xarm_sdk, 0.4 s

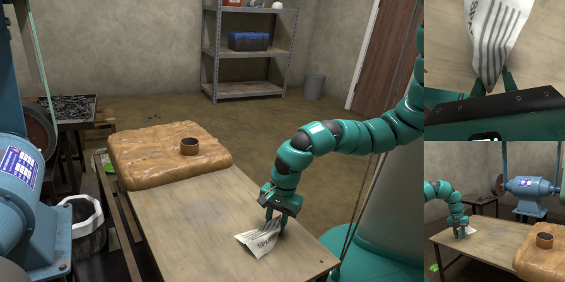R 206 -406 14, 0 0 -100, -18 -98 0, 31. Camera 852 -350 598, -82 -35 -46, -41 91 5
arm.set_servo_cartesian([206.1, -406.0, 14.2, 179.8, 0.1, -10.4])
arm.set_gripper_position(239)

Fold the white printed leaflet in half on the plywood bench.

arm.set_servo_cartesian([205.7, -405.2, 13.5, 180.0, 0.1, -10.5])
arm.set_gripper_position(163)
